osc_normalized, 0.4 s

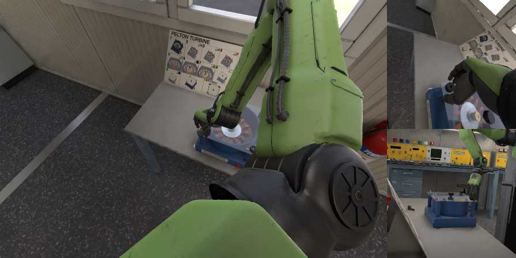R 372 -294 175, -6 -1 -100, 98 -18 -5, 39, tips 15 20 124, 24 75 126, 6 74 125, -10 41 65. Base. Head -37 57. Camera 106 -42 749, 43 -33 -84, -61 -80 0

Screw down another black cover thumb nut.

[0.003, -0.006, 0.006, 0.062, 0.048, 0.328, 0.17, 0.000, 0.000, 0.000, 0.000, 0.000, 0.000, 0.000, 0.000, 0.000, 0.000, 0.000, 0.000, 0.000, 0.000, 0.000, 0.000, 0.000]
